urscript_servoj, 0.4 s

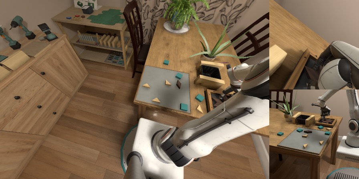R joints 33 16 113 -62 47 80, 482 -395 47, 0 1 -100, 0 -100 -1, 13, tips 20 43 176, 22 92 177, 9 64 89, -15 61 79, -31 60 72. Torso joints 377. Base. Camera 6 175 669, 50 14 -85, 27 -96 0
servoj([0.5809, 0.2816, 1.9667, -1.0845, 0.8270, 1.3947])
rq_move(230)
set_thumb([0.020, 0.043, 0.176])
set_index([0.022, 0.092, 0.177])
set_middle([0.009, 0.064, 0.089])
set_ring([-0.015, 0.061, 0.079])
set_little([-0.031, 0.060, 0.072])
set_torso([0.377])
set_base([0.000, 0.000, 0.0000])

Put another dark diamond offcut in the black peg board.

servoj([0.5826, 0.2890, 1.9702, -1.0920, 0.8194, 1.4077])
rq_move(224)
set_thumb([0.022, 0.042, 0.176])
set_index([0.021, 0.095, 0.177])
set_middle([0.009, 0.064, 0.090])
set_ring([-0.015, 0.062, 0.079])
set_base([0.000, 0.000, -0.0003])
